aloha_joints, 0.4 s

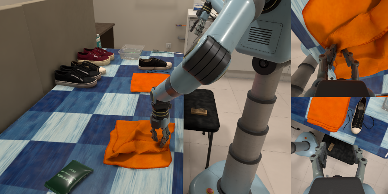R joints 47 5 74 29 -108 -61, 620 -190 1049, 18 39 -90, 94 -35 3, 75. L joints -48 62 108 48 -52 134, 149 482 763, -1 -1 -100, 91 41 -1, 20. Torso joints 533. Camera -406 968 1391, 70 -52 -49, -59 -81 1
[-0.841, 1.079, 1.882, 0.846, -0.901, 2.337, 0.20, 0.820, 0.087, 1.298, 0.503, -1.893, -1.067, 0.72, 0.533]

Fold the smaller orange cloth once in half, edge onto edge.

[-0.841, 1.080, 1.884, 0.846, -0.903, 2.339, 0.06, 0.820, 0.087, 1.298, 0.503, -1.893, -1.067, 0.72, 0.533]
